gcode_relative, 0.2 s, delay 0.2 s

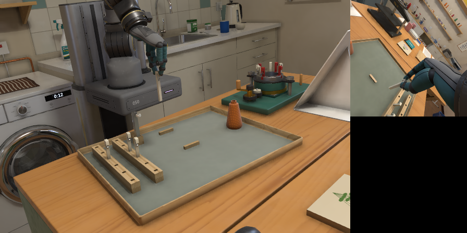R 480 -158 1090, 1 0 -100, 100 2 1, 2, tips 13 28 104, 14 48 106, 5 37 54. Base. Camera 1102 -629 1264, -72 59 -36, 66 75 -9

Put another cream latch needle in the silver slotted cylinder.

G91 G1 X1.1 Y49.5 Z-1.5 A0.0 B-0.1 C2.9 S0.0
